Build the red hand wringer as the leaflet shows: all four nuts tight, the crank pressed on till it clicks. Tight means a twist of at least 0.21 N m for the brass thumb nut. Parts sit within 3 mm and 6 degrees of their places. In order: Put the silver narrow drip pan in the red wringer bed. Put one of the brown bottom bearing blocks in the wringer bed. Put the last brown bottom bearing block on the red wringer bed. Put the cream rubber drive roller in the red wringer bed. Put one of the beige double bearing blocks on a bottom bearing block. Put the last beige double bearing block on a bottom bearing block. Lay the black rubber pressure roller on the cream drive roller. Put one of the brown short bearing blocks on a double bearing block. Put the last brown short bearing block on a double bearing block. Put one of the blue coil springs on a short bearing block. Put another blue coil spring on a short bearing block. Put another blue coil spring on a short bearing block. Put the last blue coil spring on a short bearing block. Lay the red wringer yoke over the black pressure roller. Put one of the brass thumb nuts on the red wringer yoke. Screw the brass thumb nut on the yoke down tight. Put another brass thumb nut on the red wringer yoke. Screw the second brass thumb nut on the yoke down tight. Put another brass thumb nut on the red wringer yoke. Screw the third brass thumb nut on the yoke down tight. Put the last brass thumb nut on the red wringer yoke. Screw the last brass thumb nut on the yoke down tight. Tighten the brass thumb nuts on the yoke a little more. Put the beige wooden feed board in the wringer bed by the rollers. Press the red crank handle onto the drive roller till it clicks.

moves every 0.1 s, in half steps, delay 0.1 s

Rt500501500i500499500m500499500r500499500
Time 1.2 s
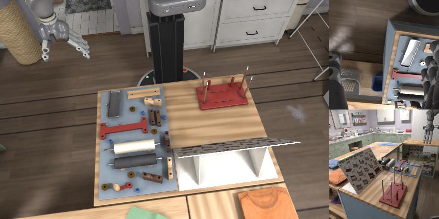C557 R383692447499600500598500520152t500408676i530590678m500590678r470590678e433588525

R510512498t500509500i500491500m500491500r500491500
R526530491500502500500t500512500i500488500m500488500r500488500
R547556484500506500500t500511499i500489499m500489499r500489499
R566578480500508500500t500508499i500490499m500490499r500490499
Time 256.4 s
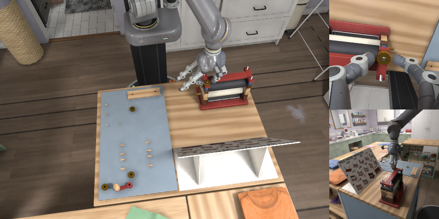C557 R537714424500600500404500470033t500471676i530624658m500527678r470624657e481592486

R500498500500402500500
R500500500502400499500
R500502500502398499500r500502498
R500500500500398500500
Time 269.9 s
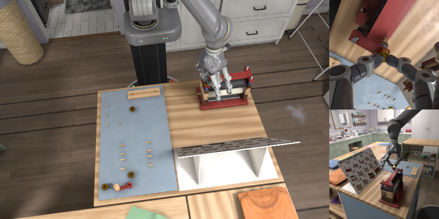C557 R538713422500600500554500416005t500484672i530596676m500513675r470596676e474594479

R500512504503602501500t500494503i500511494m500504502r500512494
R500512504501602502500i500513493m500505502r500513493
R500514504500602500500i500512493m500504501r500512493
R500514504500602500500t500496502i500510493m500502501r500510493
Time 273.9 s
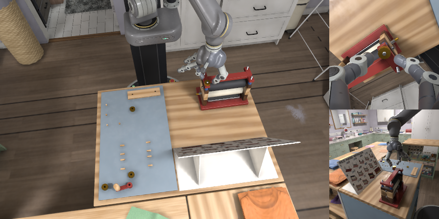C557 R538709424501600500413501550036t500469676i530625657m500529678r470624657e482591489

R496484500
R491462500500498500500
R475458498500492500500
R455468496500484500500
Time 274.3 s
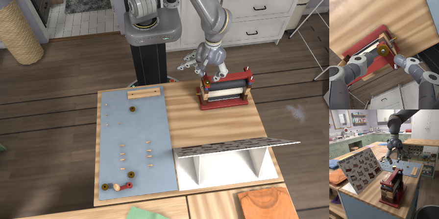C557 R536704424501600499412501548037t500468676i530625657m500529678r470624657e481590491

R432492494501474502500
R410518493501466502500
R398540492500462500500
R394552491500460500500
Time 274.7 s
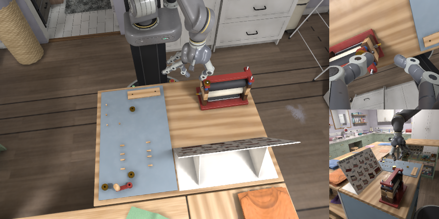C557 R519704423501600499404501528037t500468676i530625657m500529678r470624657e475588496

R393560490500460500500
R395560489500462500500
R395560489501462502500
R396558491501460502500
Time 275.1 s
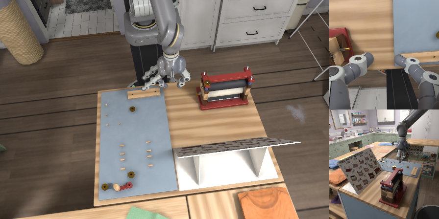C557 R495718421501600500400501497037t500468676i530625657m500529678r470624657e471588495

R398558490498460501500
R397558488498462501500
R395556489499462503500
R397556488499462503500e459518455
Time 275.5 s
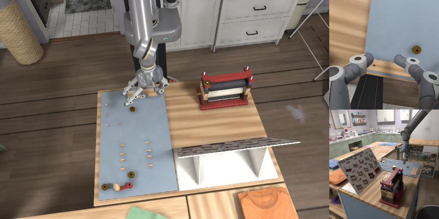C557 R472731419501600500406501467037t500468676i530625657m500529678r470624657e466590488

R406552490500464500500e455520456
R416546493500468500500
R437536495498476501500
R457526497498486501500
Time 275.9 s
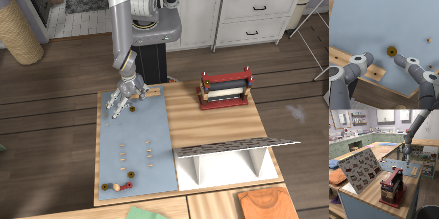C557 R452742418501600501418502443037t500468676i530625657m500529678r470624657e456594478

R478514499499492503500
hold
hold
hold
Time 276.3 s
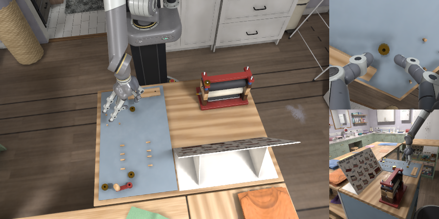C557 R448745417500600500421501438037t500468676i530625657m500529678r470624657e453596475

R500518500
R501536502
R501542502
R501540502
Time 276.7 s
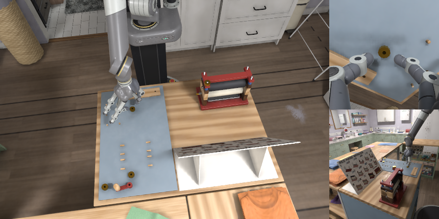C557 R448750418500600501421501439037t500468676i530625657m500529678r470624657e453598472

R501528502
R499516503
R499510503
R498508501
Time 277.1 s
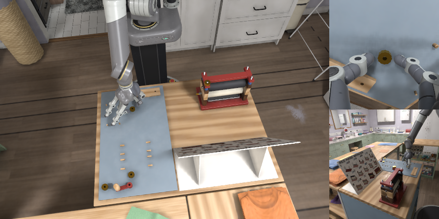C557 R448756418500600501421500439037t500468676i530625657m500529678r470624657e452601467

R500504500
Rm500501500
R500502500499500498500
Rm500501500
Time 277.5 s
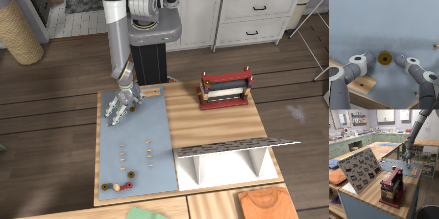C557 R448756418500600500421500439037t500468675i530625657m500529678r470624657e452601467

hold
Rt500503500m500497500
Rt500504500m500496500
hold
Rt500504500m500495500
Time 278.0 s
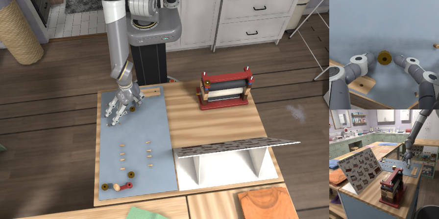C557 R447756418501600500421501439034t500470676i530625657m500528678r470624657e452601467

Rt500504500
R503502501500500500500t500504500m500495500
Rt500504501m500495500
Rt500500501m500498499
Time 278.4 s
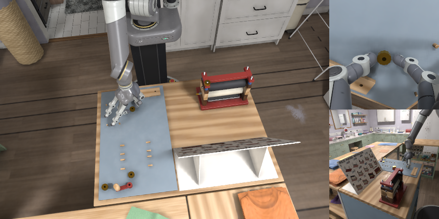C557 R447756418501600500421500439029t500474676i530625657m500527678r470624657e452601467

Rt500508497i500497502m500485495r500497503
R500502500t500516493i500494505m500473489r500494505
Ri500493506m500475490r500493506
Rt500516493i500492506r500492506
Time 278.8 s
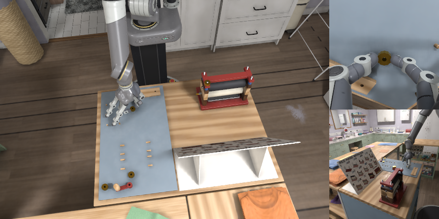C557 R448756418501600500421501439021t500477675i530620660m500521677r470621660e452601467

Rt500517494i500492506m500475490r500492506
Ri500492506m500474490r500492506
R498500501t500517494i500492505m500473489r500492505
Ri500492505r500492505
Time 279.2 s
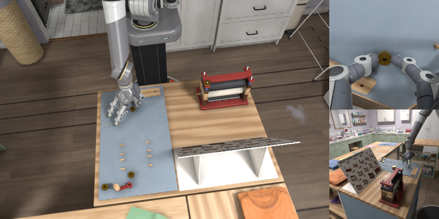C557 R448757418501600500421501439021t500478675i530611668m500522677r470611667e452601467

R500496500t500515494i500492505m500476490r500492505
R500478500t500515495i500492505m500477491r500492505
R505456502500498500500t500514495m500478491r500492504
R526442509500492500500m500478492r500494503
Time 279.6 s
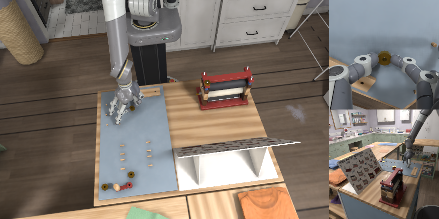C557 R448753418501600500421501439021t500477675i530601674m500522677r470602673e452600468

R549436512500484500500i500499500m500479492r500495502
R574432516501476502500
R592430521503470501500t500513495i500499500m500480492r500497501
R601434526502464499500i500497501
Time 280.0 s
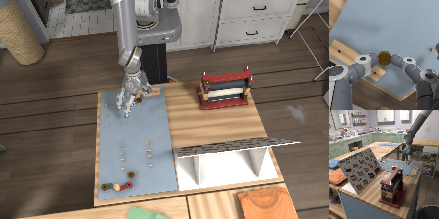C557 R460738421500600499431500428021t500477675i530599675m500522677r470596676e458593481

R603440527502462499500
R608440527502462499500i500497501
R610440528502462499500
R613438529502462499500
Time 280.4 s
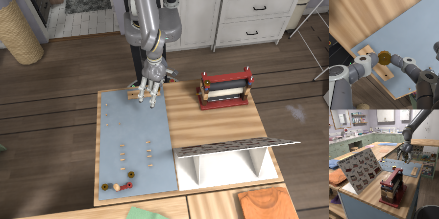C557 R484724426500600500454500411021t500477675i530595676m500522677r470594676e465588494

R613438529502462499500
R613440529501462497500
R612442528503462497500
R610446528502462499500
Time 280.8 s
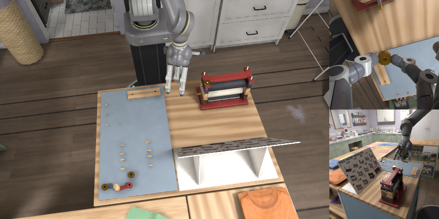C557 R509711432500600499482500402021t500477675i530595676m500522677r470594676e469586504

R605456526502462499500
R590480522502468499500
R570504515502476499500
R543526510501486497500
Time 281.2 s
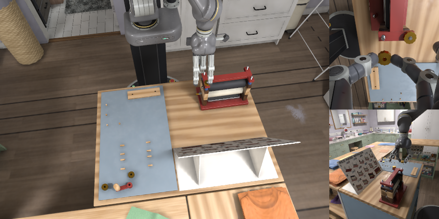C557 R531704437499600500509500400021t500477675i530595676m500522677r470594676e473586502

R520536506
R506526504
R500508500
R497500499500500500500
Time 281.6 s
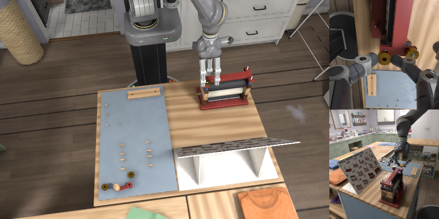C557 R535709438500600501513501401021t500477675i530595676m500522677r470594676e475588497

hold
hold
R498502501500500496500
R496504500499500494500
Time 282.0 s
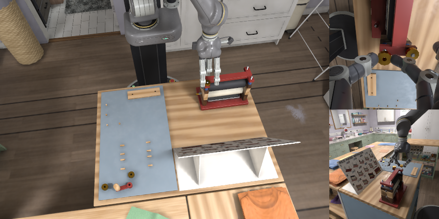C557 R535709438501600501513501401021t500477675i530595676m500522677r470594676e475588497

hold
R499500498499500498500
hold
hold
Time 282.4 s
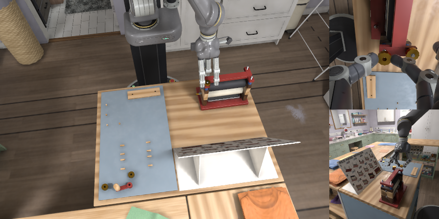C557 R535710438503600500513500401021t500477675i530595676m500522677r470594676e474587498

R498502501t500509497m500485495
R499504503502500499500t500503499m500495499
R500504500t500501500m500499500
R499504498t500501500m500499500
